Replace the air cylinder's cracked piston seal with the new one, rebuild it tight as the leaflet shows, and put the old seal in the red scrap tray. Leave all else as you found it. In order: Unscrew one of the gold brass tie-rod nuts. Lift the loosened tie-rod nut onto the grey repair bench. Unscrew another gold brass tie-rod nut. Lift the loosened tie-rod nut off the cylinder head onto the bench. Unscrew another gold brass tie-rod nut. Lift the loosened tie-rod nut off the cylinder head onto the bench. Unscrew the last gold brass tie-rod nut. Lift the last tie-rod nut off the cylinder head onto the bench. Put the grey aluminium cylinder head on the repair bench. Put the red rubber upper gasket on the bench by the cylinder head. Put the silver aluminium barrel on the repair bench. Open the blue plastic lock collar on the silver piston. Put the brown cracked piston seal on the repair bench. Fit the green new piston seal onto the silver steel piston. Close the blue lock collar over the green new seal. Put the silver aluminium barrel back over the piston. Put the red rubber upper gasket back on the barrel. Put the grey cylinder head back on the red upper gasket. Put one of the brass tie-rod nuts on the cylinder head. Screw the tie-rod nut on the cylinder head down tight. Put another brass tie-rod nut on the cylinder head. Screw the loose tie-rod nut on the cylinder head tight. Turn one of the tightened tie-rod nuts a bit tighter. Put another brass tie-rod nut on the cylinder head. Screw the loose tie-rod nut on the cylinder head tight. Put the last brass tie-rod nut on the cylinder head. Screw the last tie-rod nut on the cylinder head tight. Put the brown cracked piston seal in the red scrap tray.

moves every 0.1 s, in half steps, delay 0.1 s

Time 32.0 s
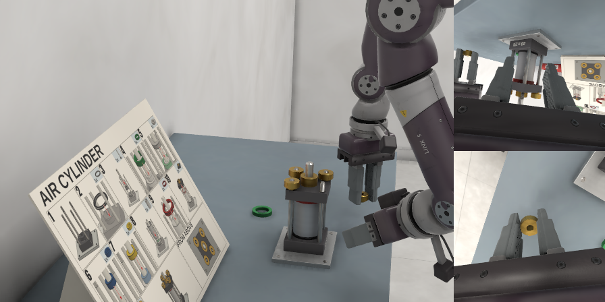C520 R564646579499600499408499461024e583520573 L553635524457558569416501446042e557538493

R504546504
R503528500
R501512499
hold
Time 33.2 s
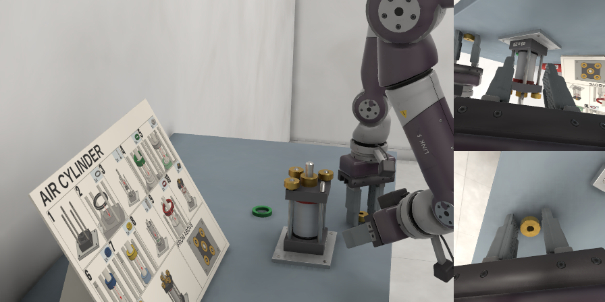C520 R564655580499600500408499462035e581530575 L553635524457558569416501446042e557538493

R485412490500520500500
R471398481500532500500
R460396474499542499497
R453396473499544499500
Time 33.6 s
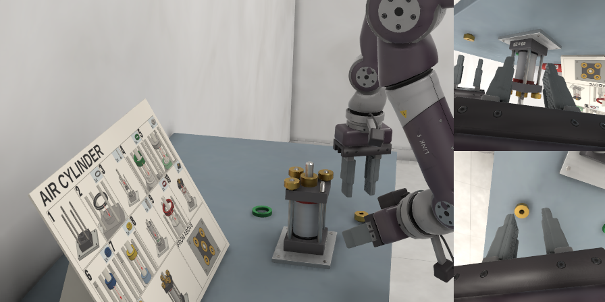C520 R560637577498600500402498479033e583516572 L553635524457558569416501446042e557538493

R449400471499544499500
R442402467499544499500
R434416461499544499500
R420434455500544500500
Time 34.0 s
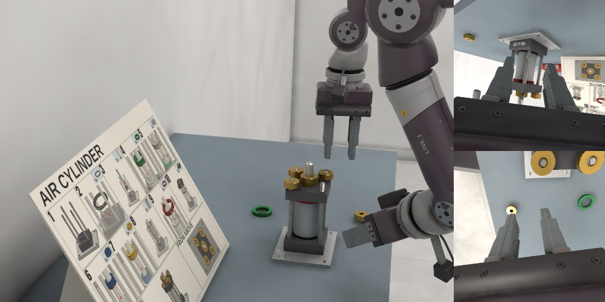C520 R550619572498600500400498507032e587502565 L553635524457558569416501446042e557538493

R417466454500540500500
R428500461499532499500
R453518473497522500500
R479512486499510501500
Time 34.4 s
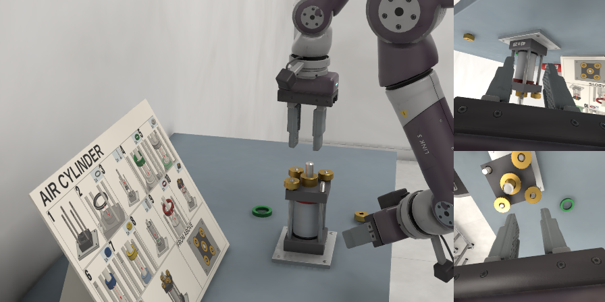C520 R532612563500600500407500536032e583504559 L553635524457558569416501446042e557538493

hold
hold
hold
hold
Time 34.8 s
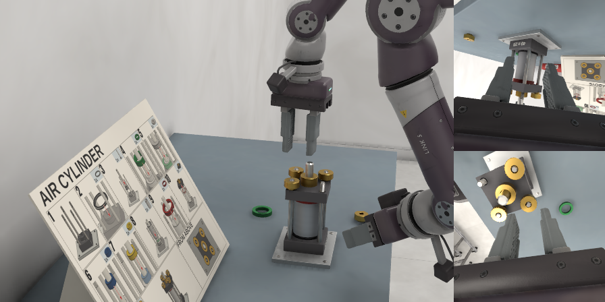C520 R531613562499600500408499538032e581507559 L553635524457558569416501446042e557538493

R500526503
R500552503
R501554501
R503538500
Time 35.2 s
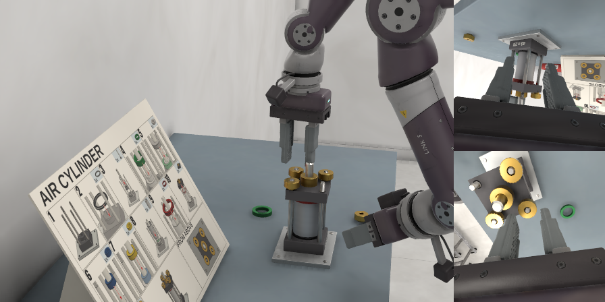C520 R530620562499600500408499538032e579511559 L553635524457558569416501446042e557538493

R503518500
R503506500501502501468
hold
R501500499500500500500
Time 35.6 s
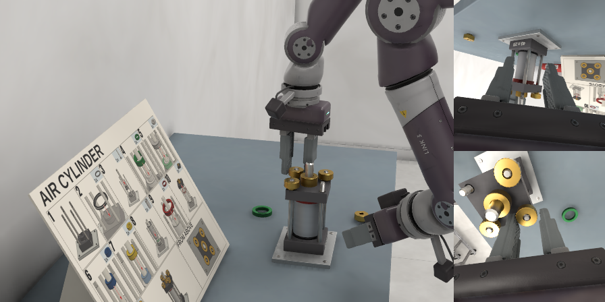C520 R531624562499600500408499539025e578515559 L553635524457558569416501446042e557538493

hold
R500498500500492500500
R496498501500454500500
R493498501500412500500
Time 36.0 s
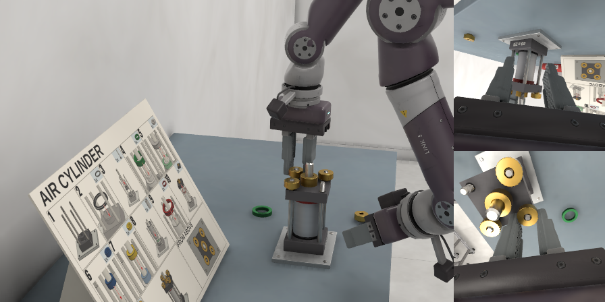C520 R530624562499600500406499534024e578515559 L553635524457558569416501446042e557538493

R492498500501390501500
R492498497501384501500
R493498495500386500500
R495498494500386500500
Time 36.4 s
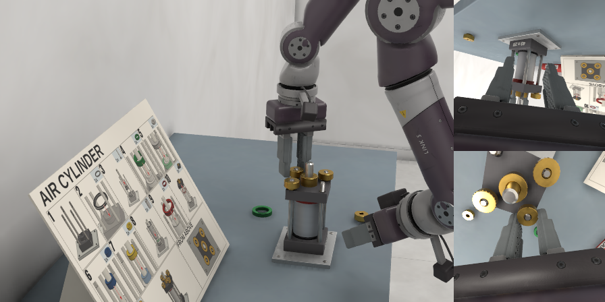C520 R528624562499600500405499467024e577516559 L553635524457558569416501446042e557538493

R496498493500384500500
R497498491500386500500
R500498492501384501500
R502498493501402501510
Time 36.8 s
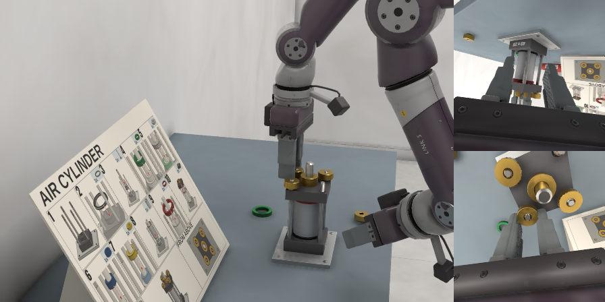C520 R527624561499600500461500408024e577517558 L553635524457558569416501446042e557538493

R504498499500480500500
R504498507500566500500
R505498512500614500500
R507500510499626501500
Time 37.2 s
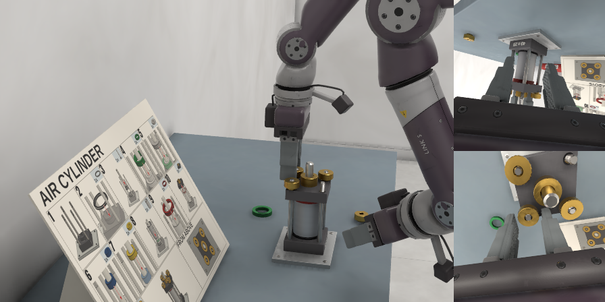C520 R527624561499600500467500406034e577517558 L553635524457558569416501446042e557538493

R510500507499624501500
R511498506499622499500
R511496503499622499500
R513496502500624500500
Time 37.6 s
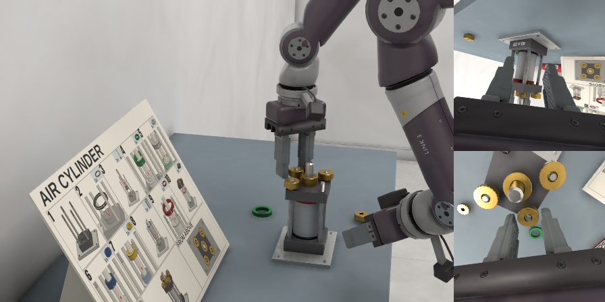C520 R528624562499600500410499457034e577516559 L553635524457558569416501446042e557538493

R513498499500624500500
R511500498500606500466
R504498499500524500500
R496498501501434501500
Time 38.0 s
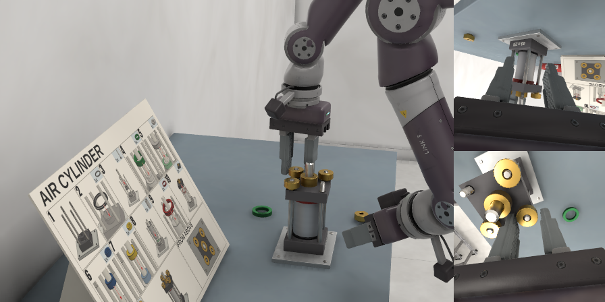C520 R531624562499600500410499543025e578515559 L553635524457558569416501446042e557538493

R490496501501386501500
R490496498500374500500
R492496497499376501500
R493496495500376503500
